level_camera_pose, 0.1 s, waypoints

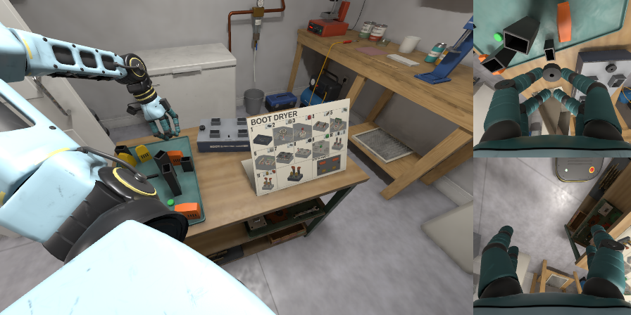R 415 288 -8, 0 100 0, -74 0 67, 112, tips 19 -66 131, 19 66 131, -19 66 131, -19 -66 131. L -229 395 472, 26 97 -1, 5 0 100, 23, tips 19 19 131, 19 -20 131, -19 -9 128, -19 10 128. Base. Head 42 48. Camera 602, 0 74 67, 100 0 0
R604572248500600500426500567112t500500500i500500500m500500500r500500500 L443599368526597499505500600023t500500500i500500500m500500500r500500500 B500500500 E500500

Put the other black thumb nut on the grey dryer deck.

L443599368525597498506501600008t500495498i500510497r500501500 B548495500 E498500
